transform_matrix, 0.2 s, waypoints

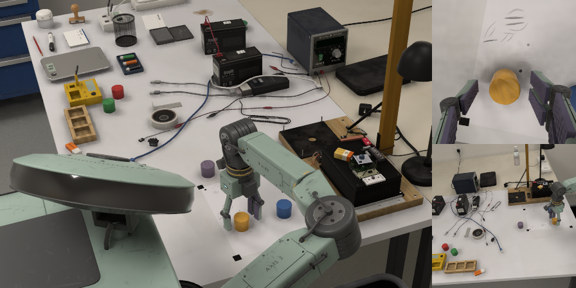R 511 444 33, 0 0 -100, 97 26 0, 70. Camera 69 -756 1174, 25 77 -58, 94 -33 -4
matrix: -0.257 0.966 0.001 0.511 0.966 0.257 -0.002 0.444 -0.003 0.000 -1.000 0.033; gripper: 0.070

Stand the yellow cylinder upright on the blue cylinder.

matrix: -0.258 0.966 0.000 0.511 0.966 0.258 0.000 0.443 0.000 0.000 -1.000 0.026
